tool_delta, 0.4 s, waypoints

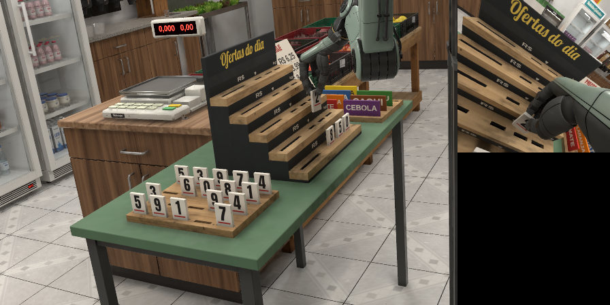R 212 428 1763, -5 100 1, -79 -4 61, 3, tips 20 46 149, 31 69 150, 8 67 150, -13 52 67. Base. Camera 1391, -4 32 95, 99 13 0

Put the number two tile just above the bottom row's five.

R475501526500500490497t501513496i499494498m500493497r500500500
